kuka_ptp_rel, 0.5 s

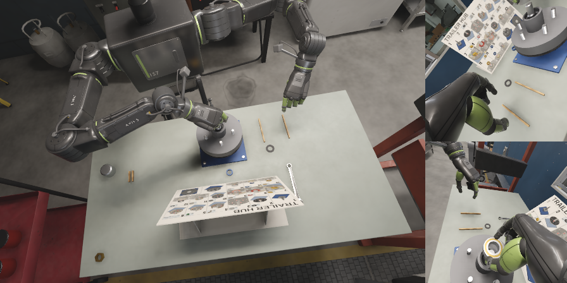R joints 93 20 -87 120 72 -53 63, 326 123 1081, -23 25 -94, 63 77 5, 25, tips 15 18 124, 15 72 125, 6 45 63, -10 43 56, -22 42 51. L joints 115 111 -111 122 102 -64 -32, 318 406 1014, 1 1 -100, -77 64 0, 35, tips 15 -12 124, 15 -81 125, 6 -43 74, -10 -41 66, -21 -39 60. Torso joints 469. Base. Camera 714 67 1761, -41 2 -91, 29 95 -11

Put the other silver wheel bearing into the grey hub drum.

R: PTP_REL {A1 -2.65, A2 0.86, A3 -1.88, A4 0.74, A5 -3.51, A6 0.93, A7 0.14}
R: GRIP(10.1)
L: GRIP(35.3)
